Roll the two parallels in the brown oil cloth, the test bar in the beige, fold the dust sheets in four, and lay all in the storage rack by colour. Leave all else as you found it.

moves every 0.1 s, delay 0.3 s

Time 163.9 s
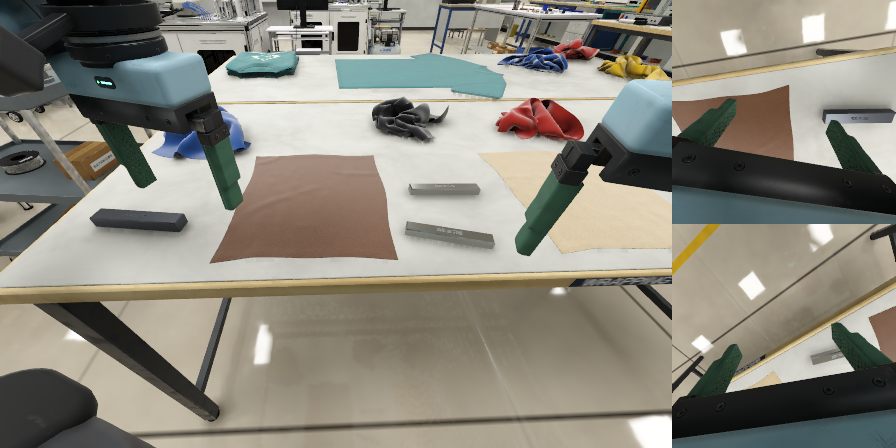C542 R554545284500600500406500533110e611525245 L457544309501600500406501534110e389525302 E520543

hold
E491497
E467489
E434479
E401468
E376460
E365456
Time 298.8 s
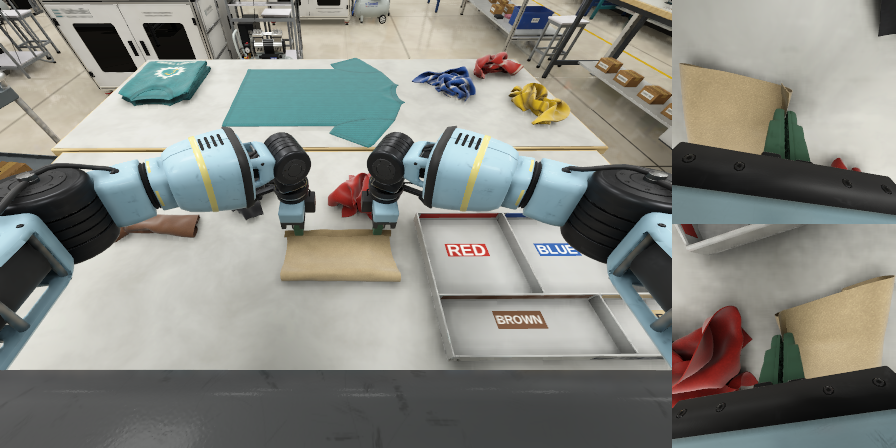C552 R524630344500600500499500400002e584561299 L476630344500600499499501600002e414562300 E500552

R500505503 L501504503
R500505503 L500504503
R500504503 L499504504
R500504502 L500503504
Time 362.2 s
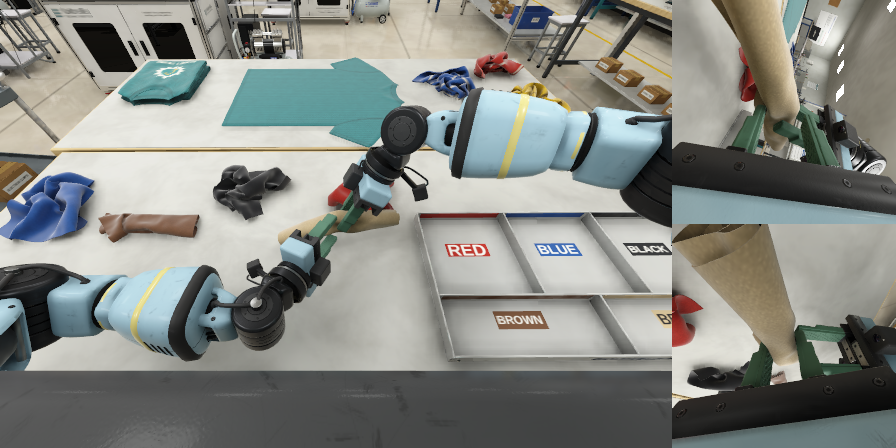C552 R501607332454587485500483401028e590544299 L496604327548517586500402519044e392585280 E500552

R501501497502500501500 L485492497485497501500
R500502497503500501500 L484493497485497502500
R500503496503500501500 L483492497485497502500
R501504495502500500500 L482491497485497502500e488474503
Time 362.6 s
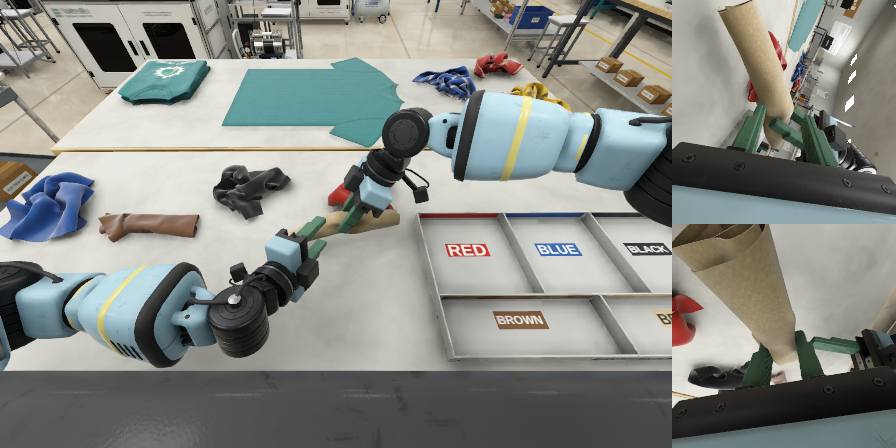C552 R501607331453587487500485401028e591543298 L490601324544531584500406534044e388580280 E500552

R501504495502500500500 L482492497485497502500
R500504496503500501500 L481494497485497502500
R499504496503500501500 L482498497484497502500
R500505497 L483500498484497502500
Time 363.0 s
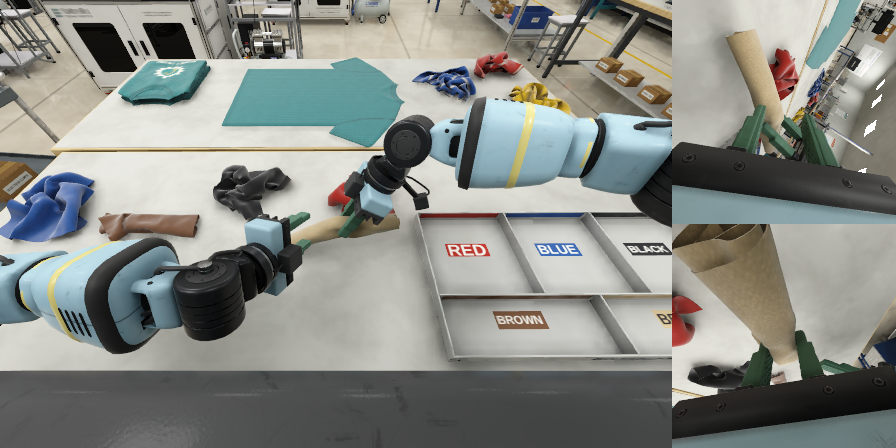C552 R501610330453588490500489401028e593544298 L482598323540550577501416554044e383570281 E500552

R501506497502500501500 L484501499485496503500
R501507496502500501500e503499499 L484502500486497504500
R501509496502500500500 L484502502486497505500
R500510496502500500500 L484502505485497505500
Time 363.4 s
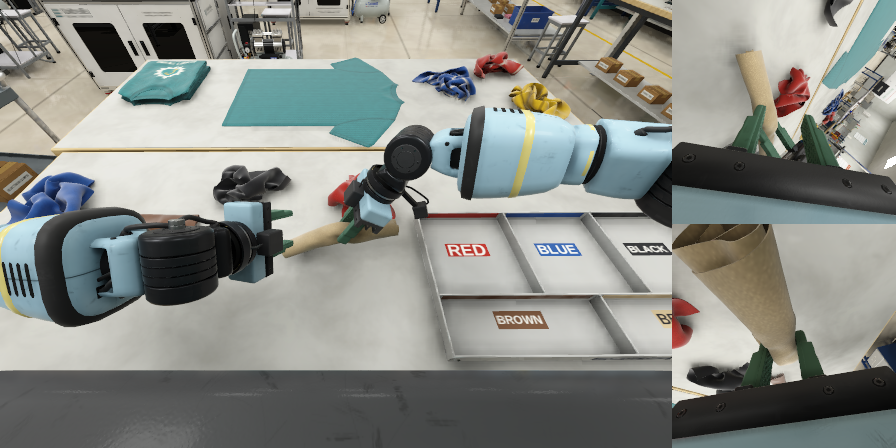C552 R501612328453588494500493400028e594545297 L475597322535568565500431572044e379562281 E500552

R500511497 L485502506485497505500
R500510497502500500500 L485503506485497505500
R500510497 L487503506486497505500
R500510496502500501500 L487502506486497505500e506489507
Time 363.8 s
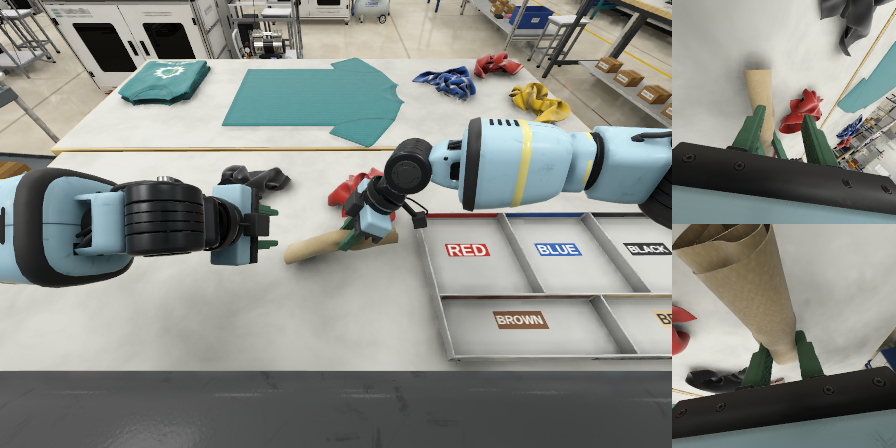C552 R501617327453588497500496400028e594545297 L468598324526582550501448585044e378556281 E500552

R501511497502500501500 L489502505486498505500
R501511499 L491502505487498506500
R500510503 L492502505488498506500
R500508507 L492501504490499505500
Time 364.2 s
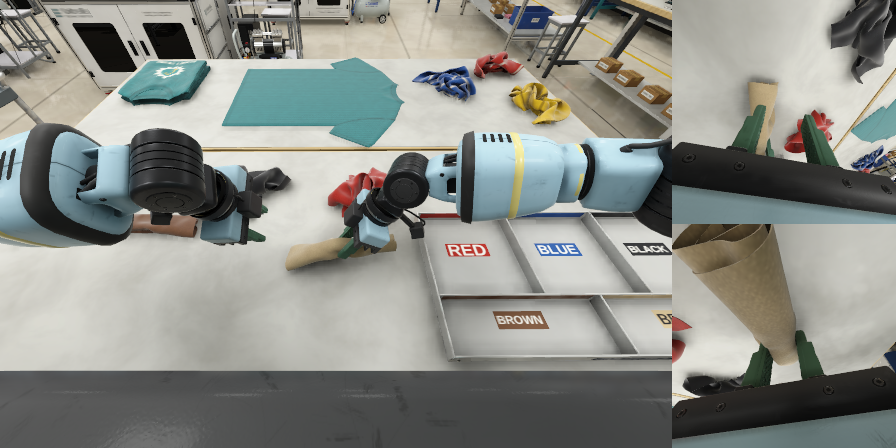C552 R501622325453588499500499400028e594548297 L462599326518593532500467595044e380552283 E500552

R500507512 L493501503491499505500
R500507515501500500500 L493501503491499505500
R500506519e492505503 L494502503491499505500
R501506521e491505503 L494502502491500505500
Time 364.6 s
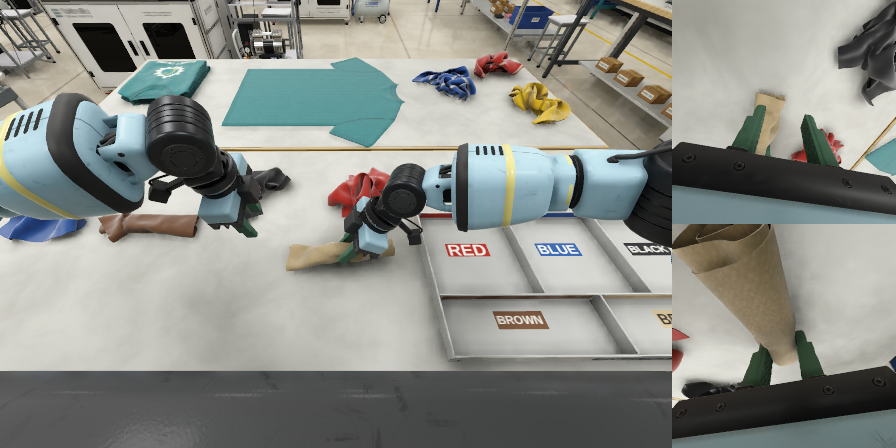C552 R502627327453588499500499400028e592551297 L458600328510598516500484599044e384551287 E500552

R501506517e493506502 L496501501493500504500
R501504511e495504501 L498500501495499503500
R501502506
hold
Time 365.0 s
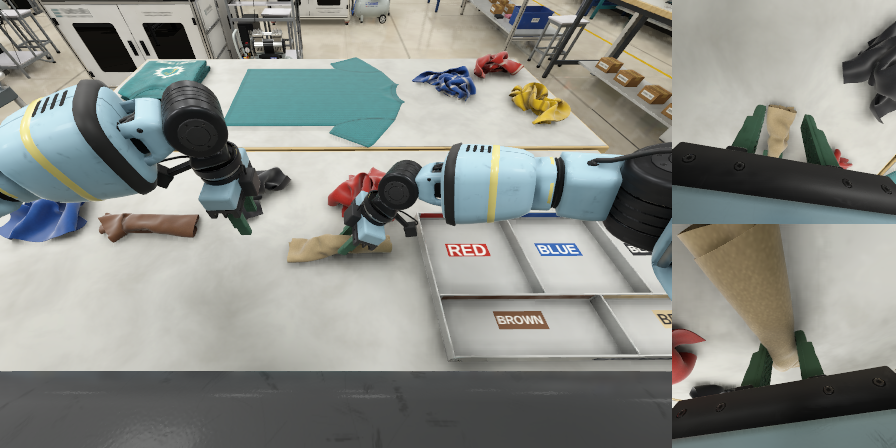C552 R502630335453588500500500400028e589554299 L456600329502600502500498600044e388550290 E500552

hold
hold
hold
hold
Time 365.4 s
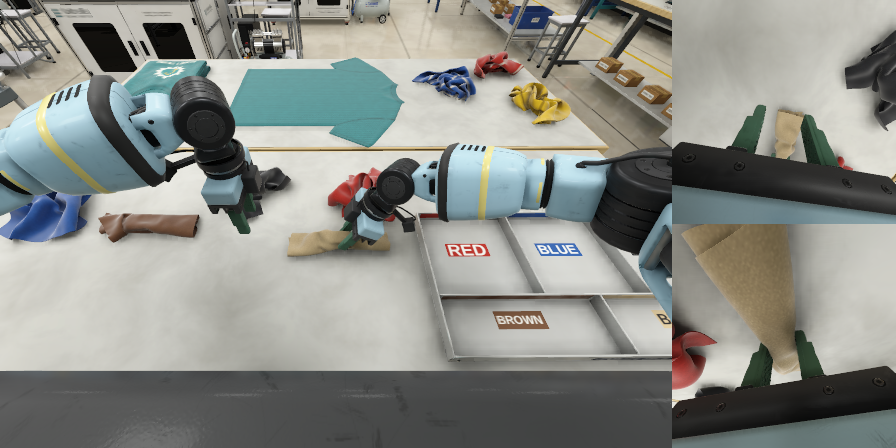C552 R502632338453588500500500400028e588555299 L456601329500600499499501600044e389550291 E500552

R501498500
hold
hold
R500498500
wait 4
R500500501
R500501502
R499501503
R499501503
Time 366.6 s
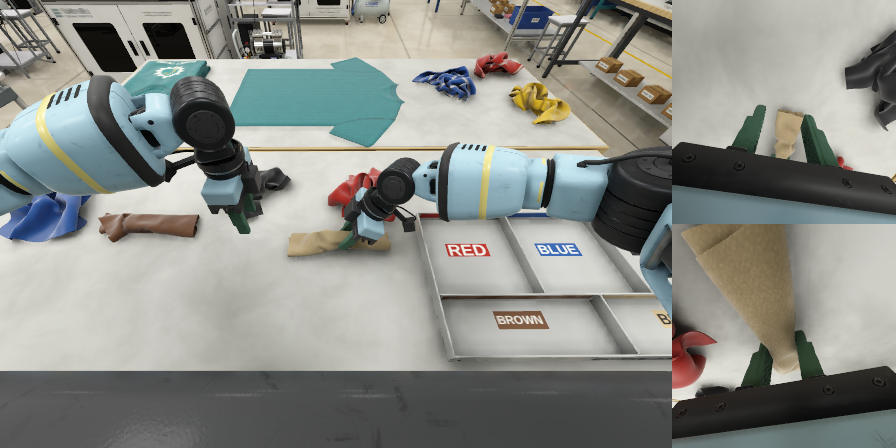C552 R502631338453588500500500400028e588555299 L455601329501600499499501600044e389550291 E500552

R500502503
R500503503
R500503503
R499503502
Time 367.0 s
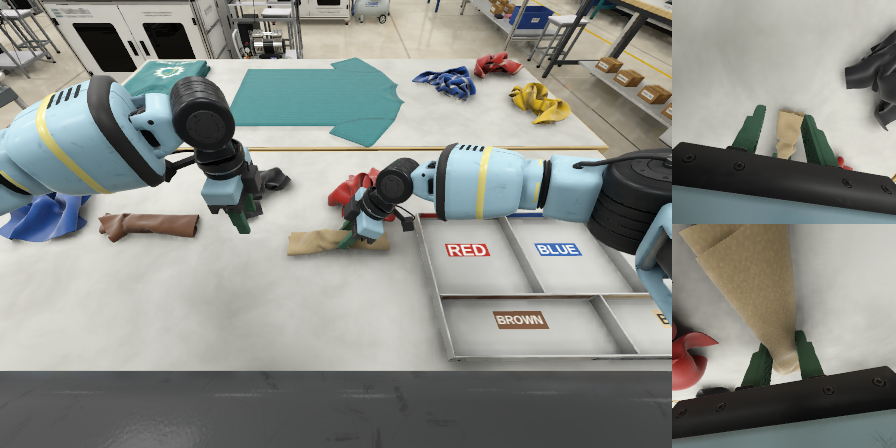C552 R502632339453588500500500400028e587556299 L455601329501600499499501600044e389550291 E500552

R499504502
R500504503
R500505504
R500500500
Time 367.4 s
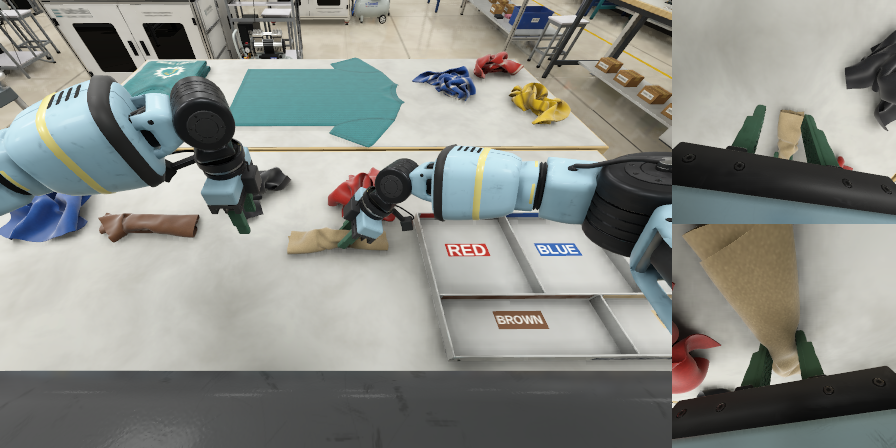C552 R501633340453588500500500400028e586557299 L455601329501600499499501600044e389550291 E500552

hold
hold
R500500499
hold
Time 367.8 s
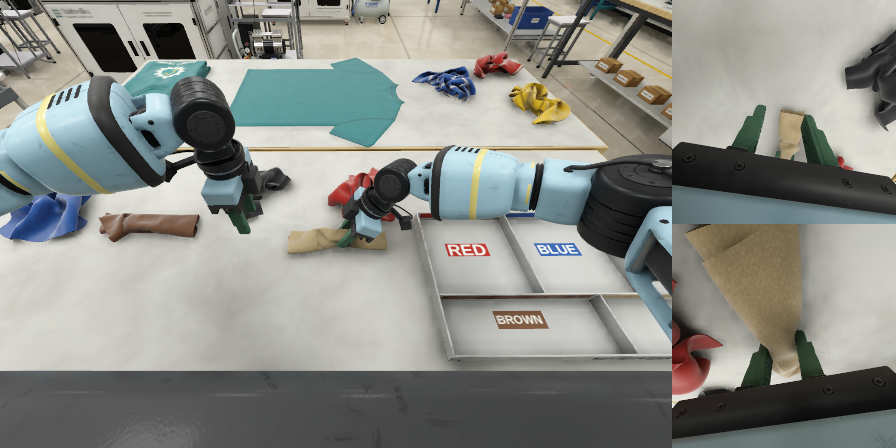C552 R501633340453588500500500400028e586557299 L456601329501600499499501600044e389550291 E500552

hold
R500501500
R500502499
R500502499
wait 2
R500502499499500500522
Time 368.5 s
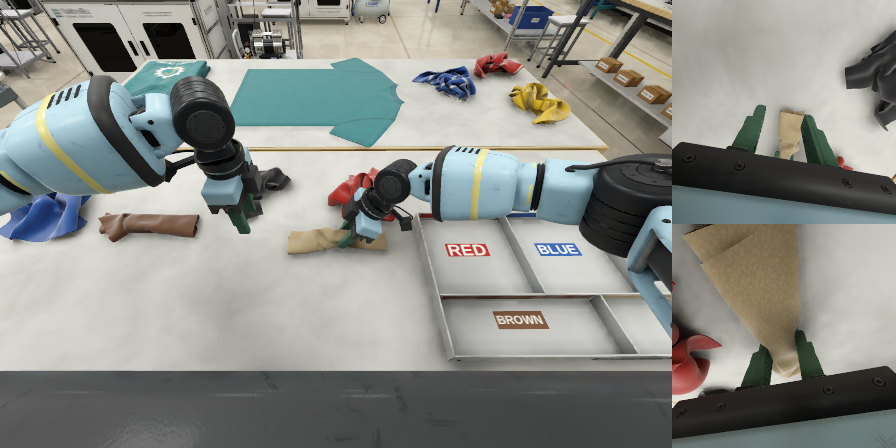C552 R501634340452588501500501400028e586557299 L455601329501600499499501600044e389550291 E500552

hold
hold
hold
hold
hold
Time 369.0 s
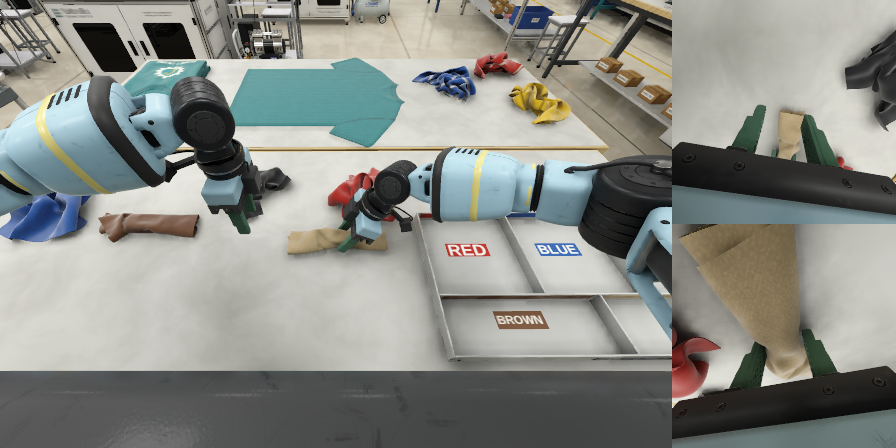C552 R501634340452588500500500400050e586557299 L455601329501600499499501600044e389550291 E500552

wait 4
R500501500
hold
hold
hold
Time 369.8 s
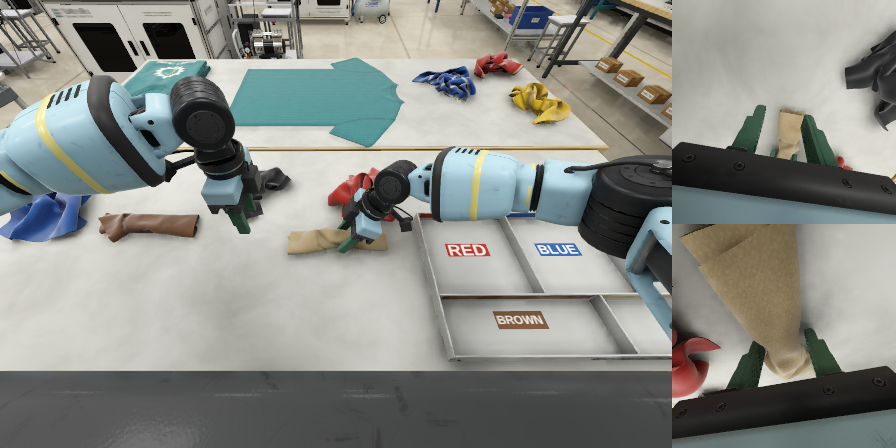C552 R501634340452588500500500400050e586558299 L455601329501600499499501600044e389550291 E500552

R502497500
R504492500
R507486500
R510481499
R512480500500502498500
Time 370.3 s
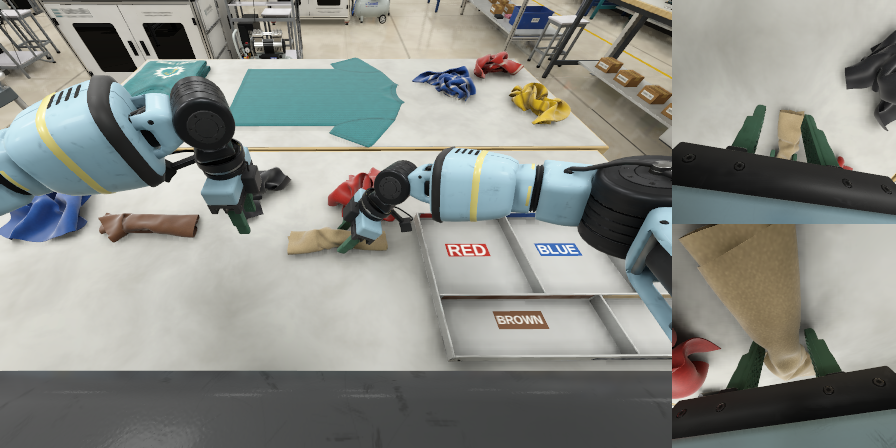C552 R502633340452588500500500400050e587557299 L456601329501600499499501600044e389550291 E500552

R514481502499505495500
R516482502498508492500e504476500
R518482501497510490500e502473500
R519482500497511489500e501475500
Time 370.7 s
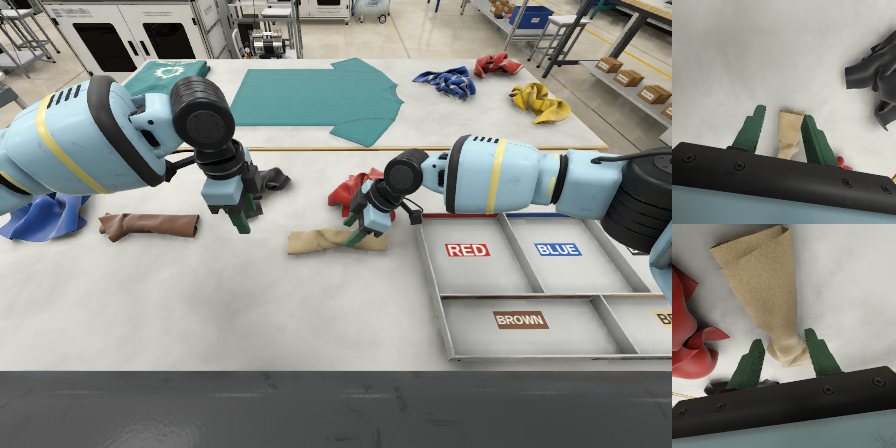C552 R506626340454589501498500400050e592551298 L455601329501600499499501600044e389550291 E500552

R519483499497511489500e500477500
R519484499497511489500
R519484499497511489500
R520484499497512489500
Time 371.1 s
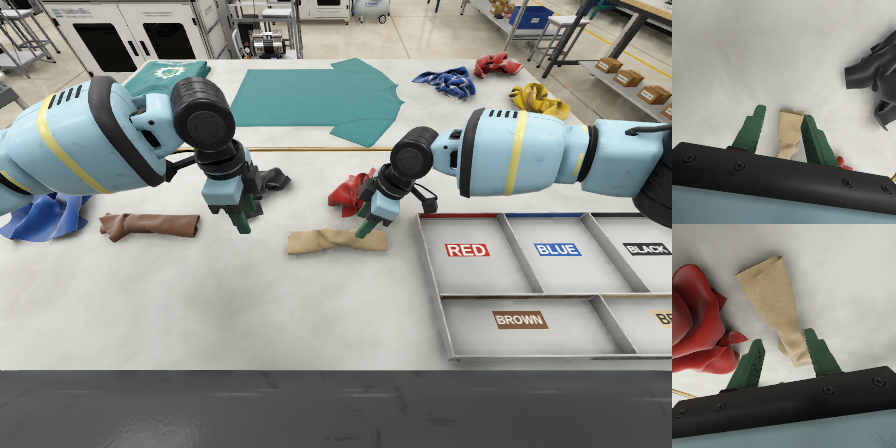C552 R514618340468595503482497402050e593540298 L455601330501600499499501600044e389550291 E500552

R522483498497512489500
R523483498497511489500
R523484498497510489500e498480497
R518488499498508492500e498485498
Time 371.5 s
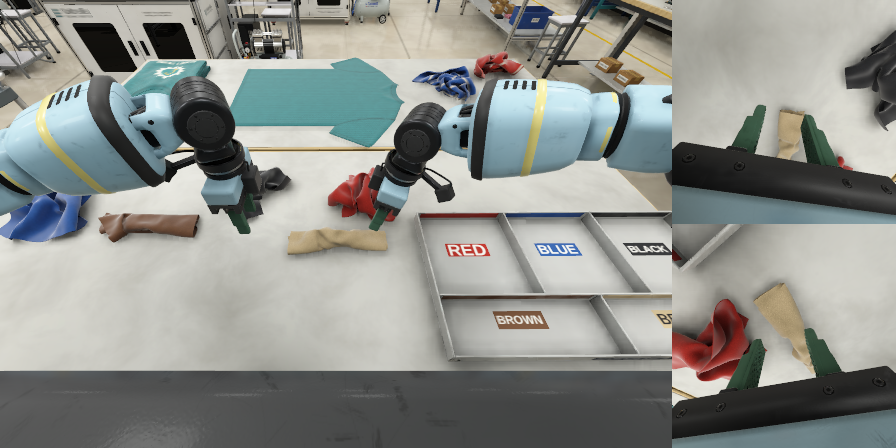C552 R523611340485599503465498407050e593532297 L456601329501600499499501600044e389550291 E500552

R512492499498506495500
R507497499499503497500
hold
hold
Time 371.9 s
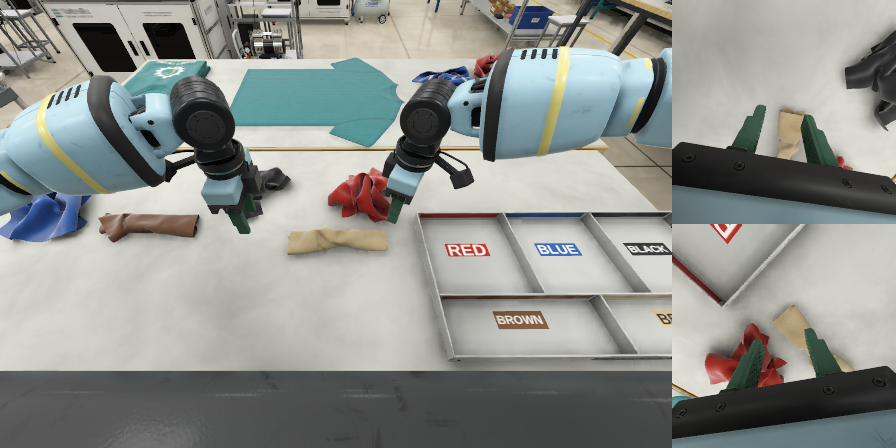C552 R532604339498600501452500412050e593526296 L456601329501600499499501600044e389550291 E500552

hold
hold
R501501499 L505500503500497499503
R503501498 L512500506501494497495
R506500497 L520502511501490495500
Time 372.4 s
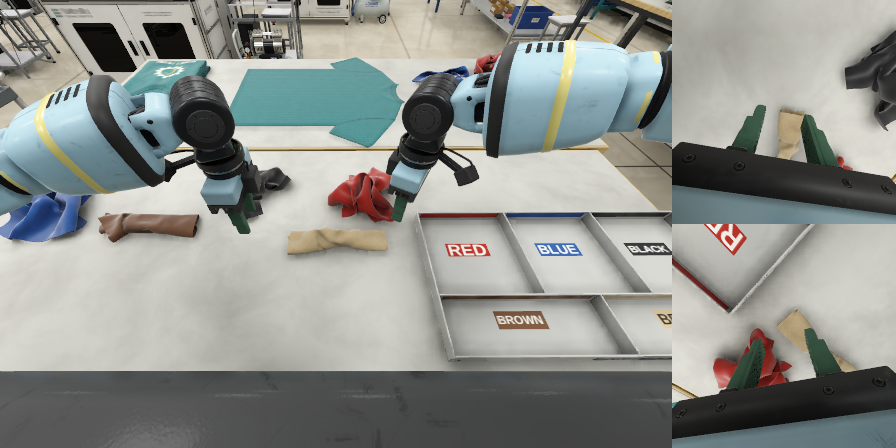C552 R533604339500600501450500413050e592525296 L455600329501600499499501600044e389550291 E500552

R508499497 L526504515501487494493
R510499496 L530506518502485493500
R511500495 L532507520502485493496
R510500495 L531509519502485493500
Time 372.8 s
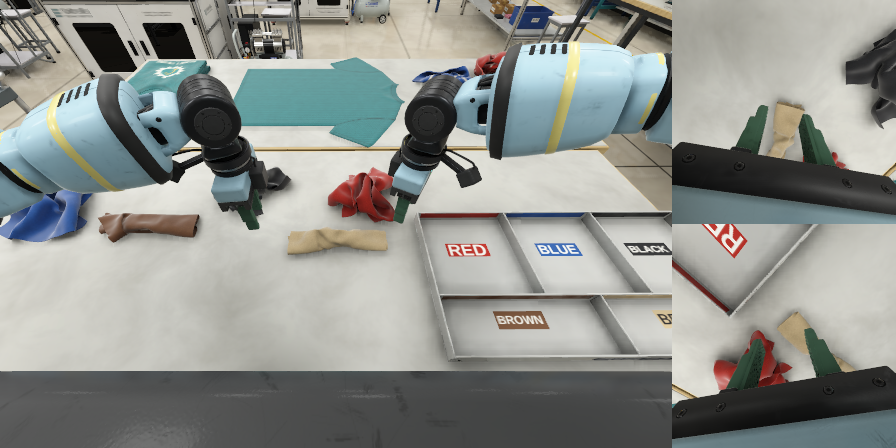C552 R534604338500600501450501413050e595525295 L462601333506600501488500599036e394551294 E500552

R509500495 L530511519502485493500
R509500495 L530513520503485493500e519508506
R510500495 L530516520504485493496e520509506
R510500495 L531518521505485493500e522512505
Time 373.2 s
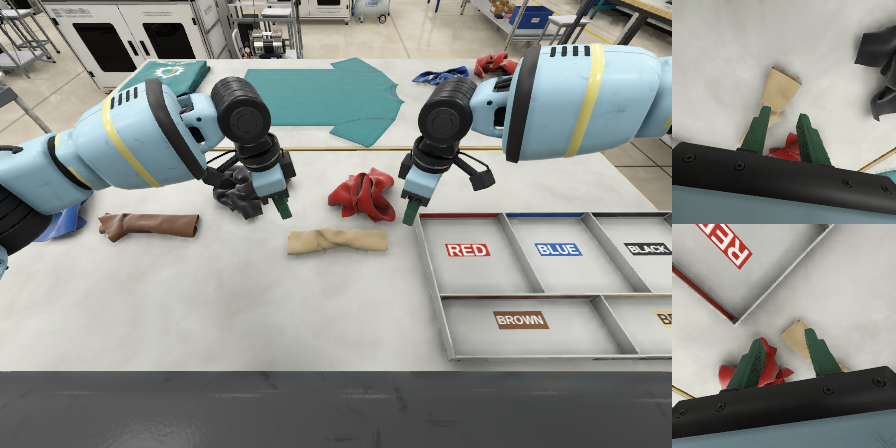C552 R539604336500600501450501413050e599525293 L475604341515599505466500594032e403556298 E500552

R510501495 L532521522505485493500e525514505
R510500495 L533523523505485493500
R510501495 L531525522505486494497
R507500496 L524521518504489496507
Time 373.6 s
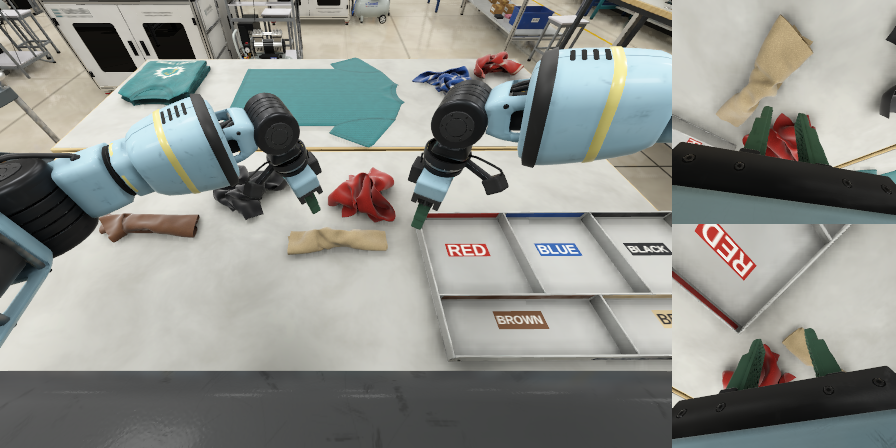C552 R543604334500600501451500413050e603525290 L489612350523596515445500584028e413561300 E500552

R504499497 L515515513503493497500
R502499498 L507508507
L502503502501499499500
hold
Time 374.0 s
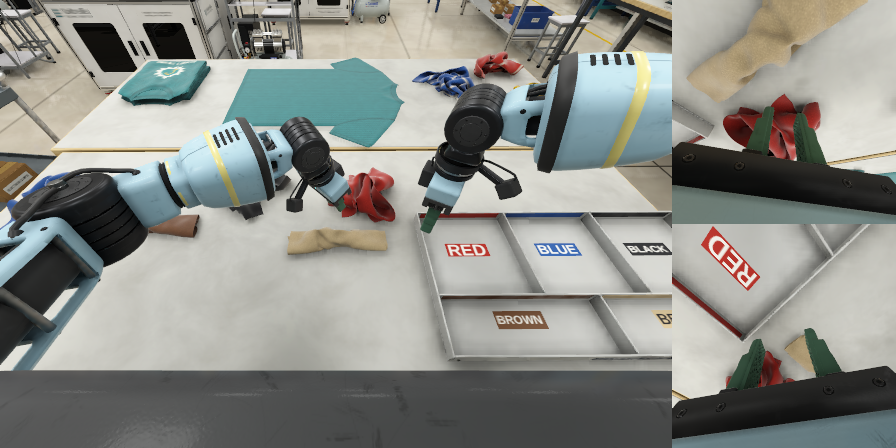C552 R546604332500600501451500413050e606525288 L501621359527593525431500572025e423566301 E500552

hold
hold
hold
L501503502500499500500
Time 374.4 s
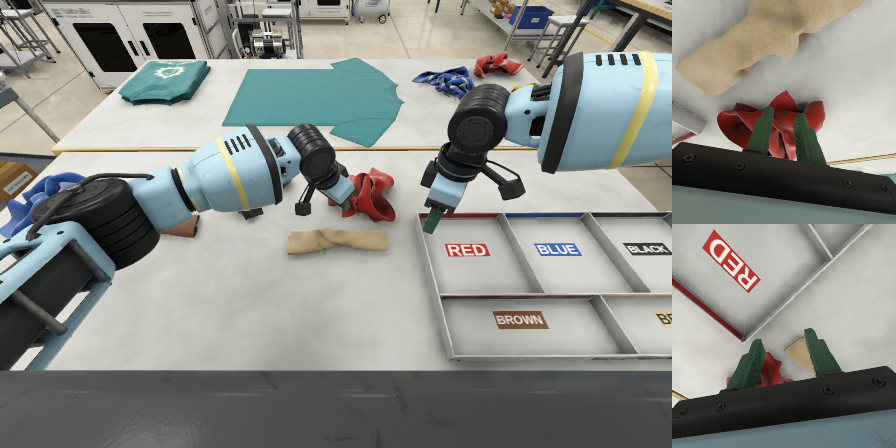C552 R547604331500600501450500413050e606525288 L502623360527592527430501571025e424567301 E500552

L502507504500499500503
L504511505499498501500
L505512506499498501493
L506512506500498500500
L505512506500497500500
L505511505
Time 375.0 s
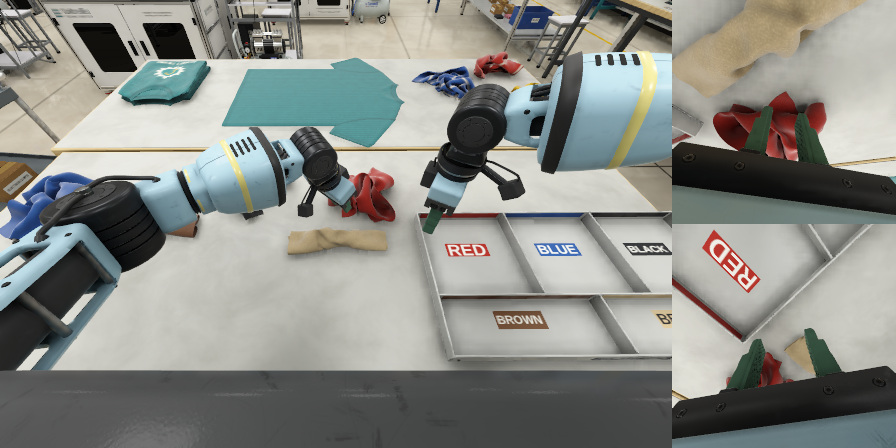C552 R547604331500600501450500413050e606525288 L503626362526593526428501569027e428569301 E500552

L504510504
L503509504
L503507505
L502505504
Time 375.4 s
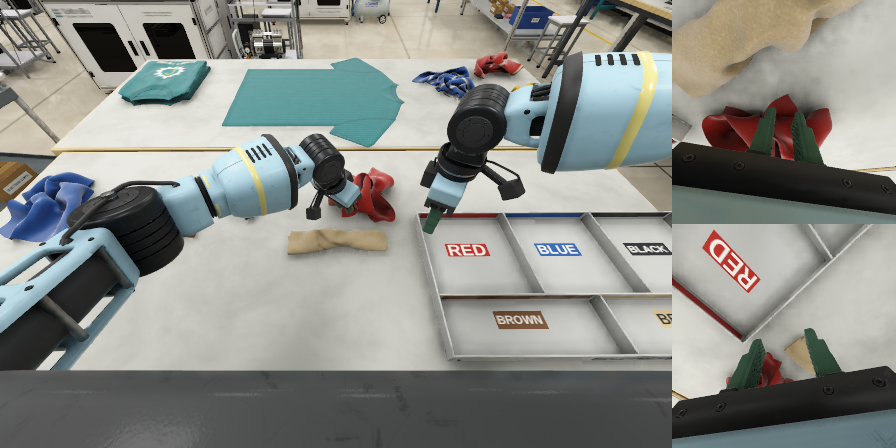C552 R547604331500600501450500413050e606525288 L505631364525593527426501567021e433571300 E500552

L502503502
hold
hold
hold
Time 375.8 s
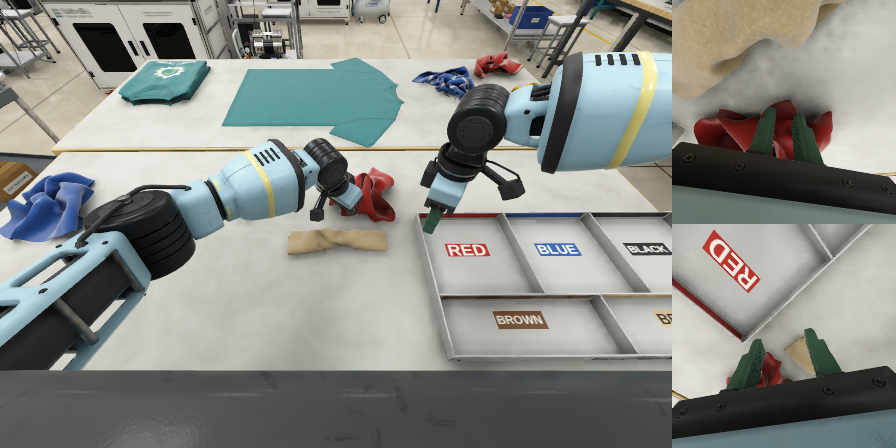C552 R547604331500600501451500413050e606525288 L506634366525593527426501567021e436572300 E500552

L499501500
L500502500
L500503500
L500503500
L500503500
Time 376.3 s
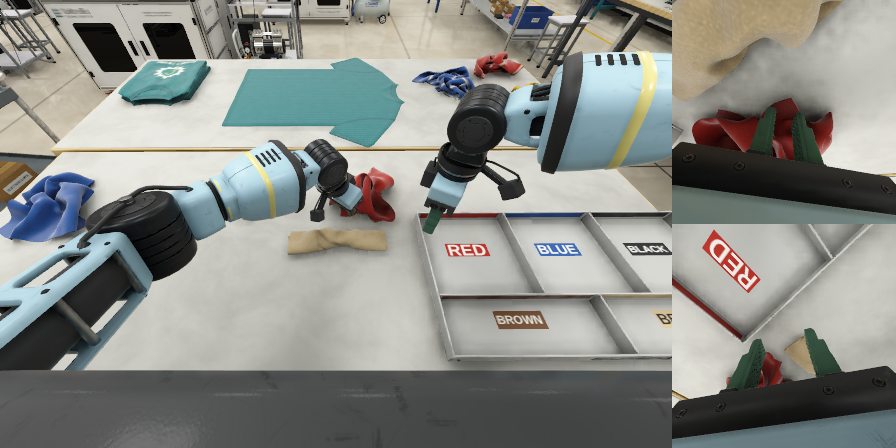C552 R547604331500600501451500413050e606525288 L506634366525593527426501567021e436572300 E500552

hold
L500504500
hold
L500503500500500500494
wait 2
R500500500
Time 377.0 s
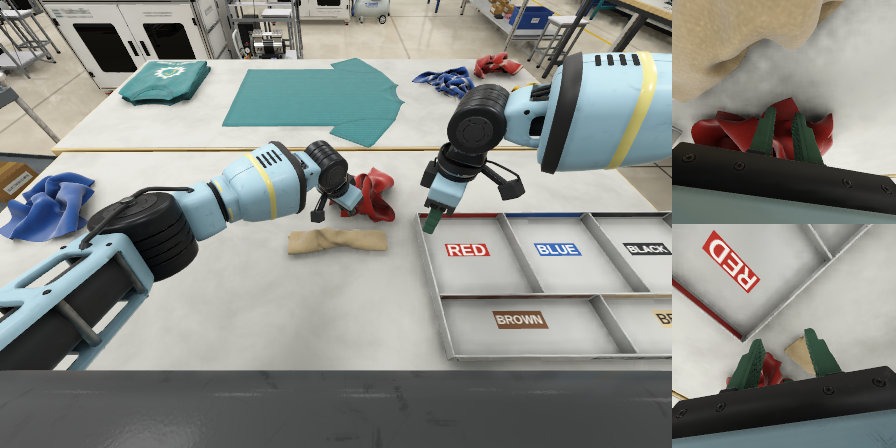C552 R547604331500600501450501413050e606525288 L507635366525593527426501567021e436572300 E500552

L499503500500500500496
hold
hold
hold
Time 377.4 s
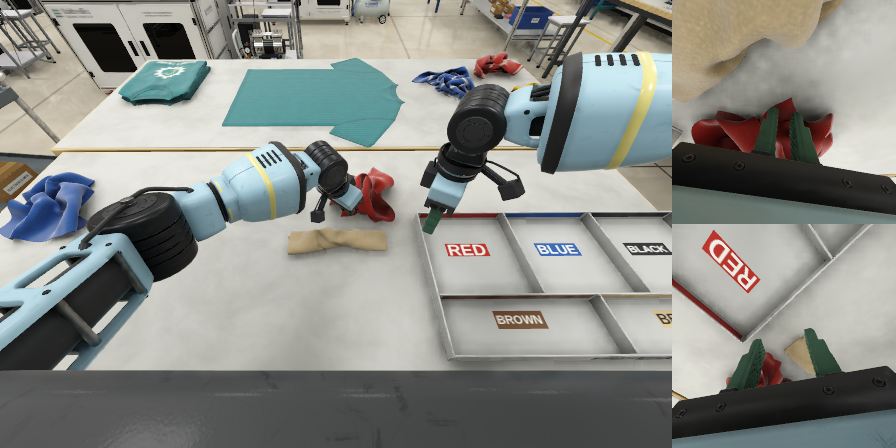C552 R547604331500600501451500413050e606525288 L507635366526593527426500567012e436572300 E500552

L500504500499499500497
hold
hold
L500503499
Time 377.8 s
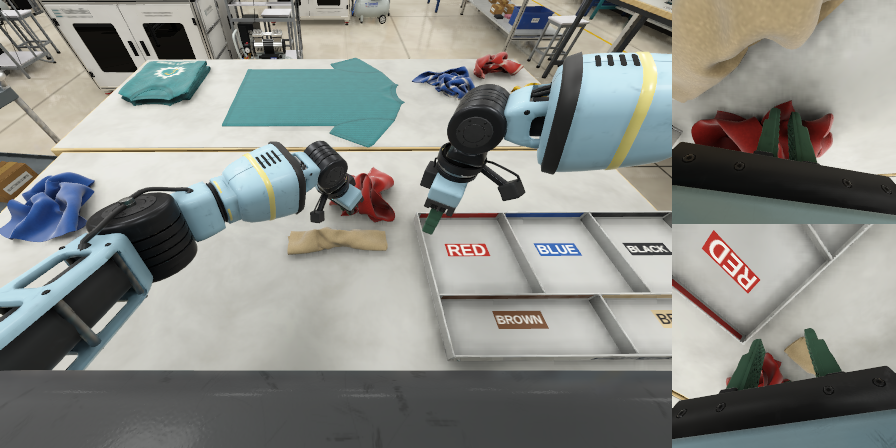C552 R547604331500600501451501413050e606525288 L507635366526593528426501567008e436572300 E500552

L500503499500500501497
hold
L499503500500500500504
hold
L500503500499500500495
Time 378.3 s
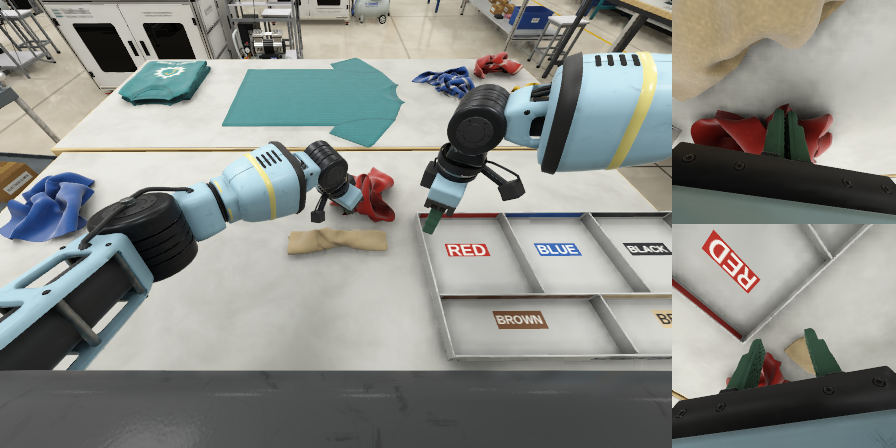C552 R547604331500600501450500413050e606525288 L507635366525593528426500567002e436572300 E500552

hold
hold
hold
hold
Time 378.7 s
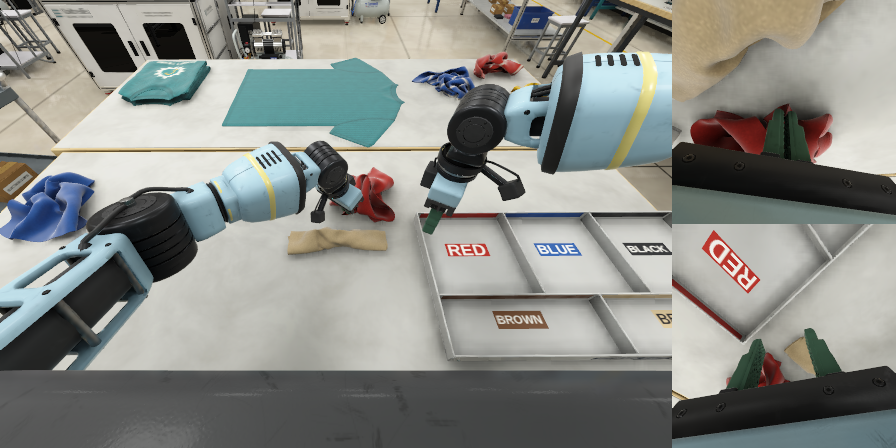C552 R547604331500600501450501413050e606525288 L507635366525593527426501567002e436572300 E500552

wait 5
L499500499
L498499498
L497494497
R500500500 L496488496
L495484494500501500500
L493483492
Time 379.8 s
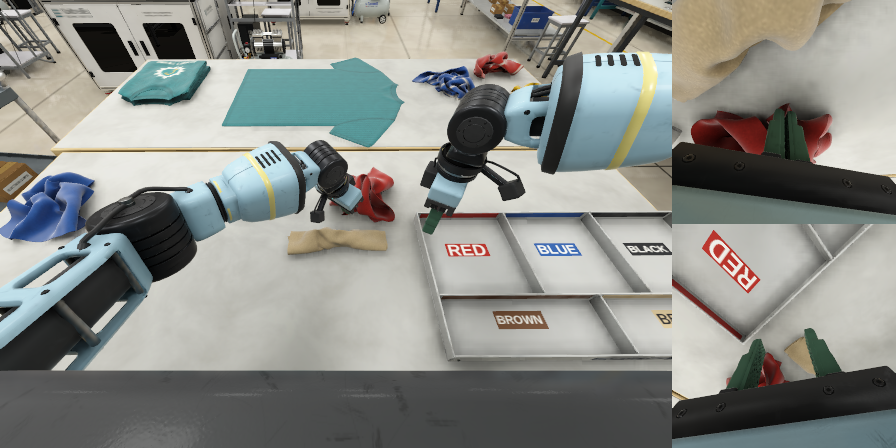C552 R547604331500600501451500413050e606525288 L506634365525593527426501567002e434572300 E500552

L490481491499502500500
L486478489499503501500
L483476485499504501500
L481474482499504501500
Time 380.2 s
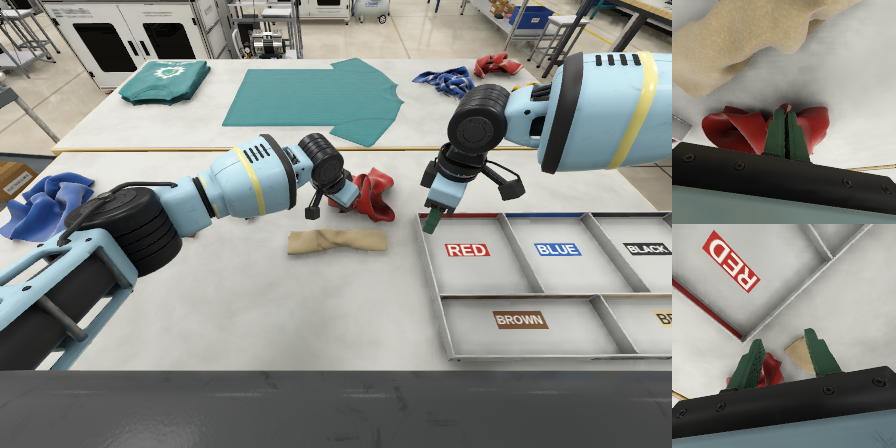C552 R547604331500600501451500413050e606525288 L503627362525593527426500568002e428569301 E500552

L479474482499504501500e470486497
L478474483499504501500
L478475483498504501500
L479476482498504501500
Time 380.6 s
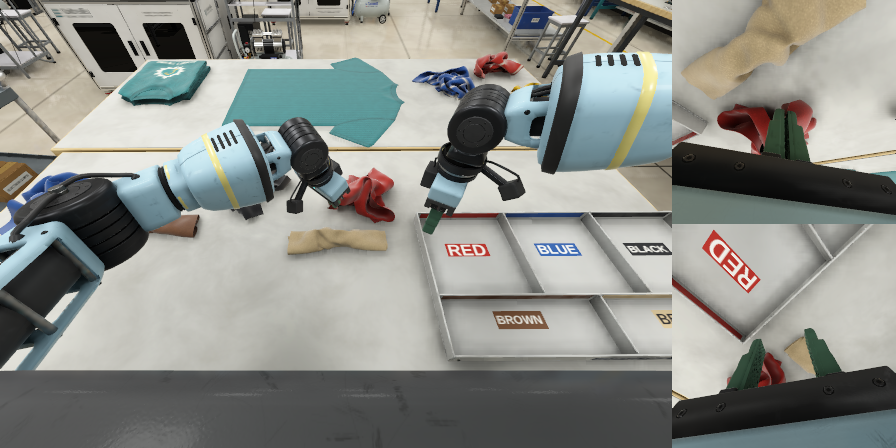C552 R547604331500600501450500413050e606525288 L496616356526593525430500572002e415564300 E500552

L478475483499504501500
L477476483499504501500
L478477484499504501500
L480478485498505501500
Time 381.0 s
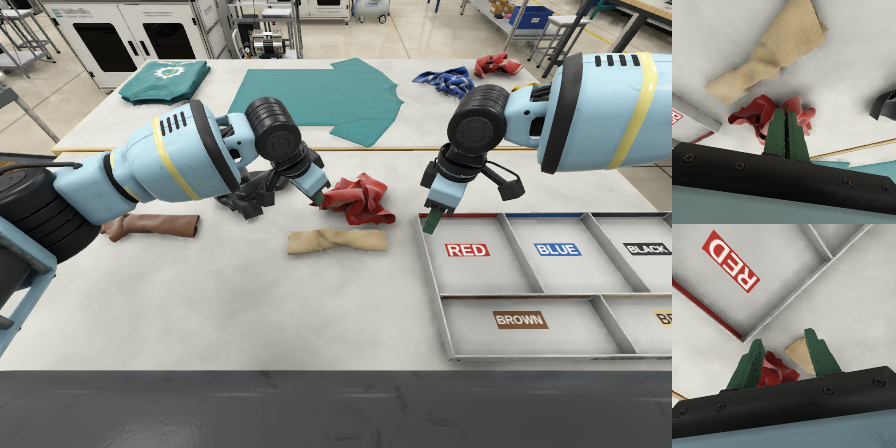C552 R547604331500600501450500413050e606525288 L486605348526594522435500576002e404559297 E500552

L480480485498505501500
L479481486499504501500
L483485489499503501500
L489490492e489492494
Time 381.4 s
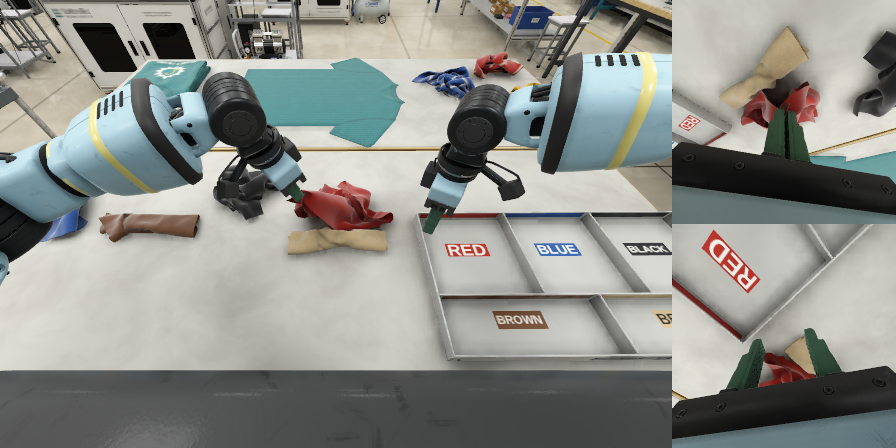C552 R547604331500600501450500413050e606525288 L477595341526595519440500580002e395555294 E500552

L495496496500501500500
L498498499500501500500
hold
hold
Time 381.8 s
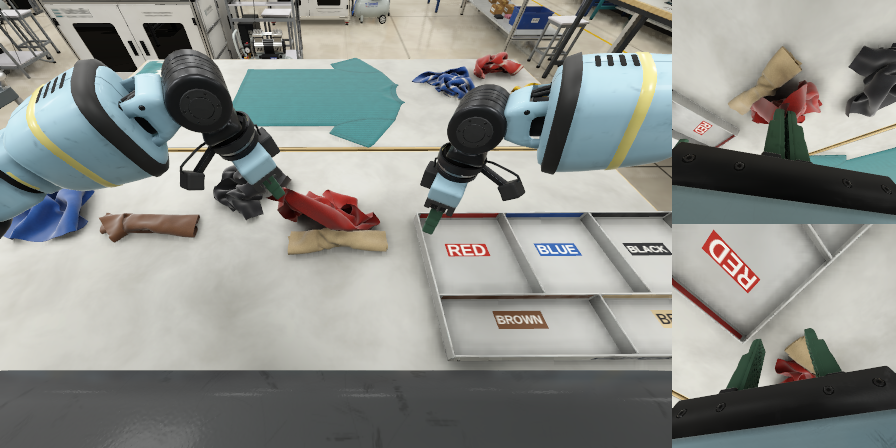C552 R547604331500600501450501413050e606525288 L470590337526595518443500582002e390552291 E500552

hold
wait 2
L502493501501500499500
L505484503502501498500
L507472504502502496500
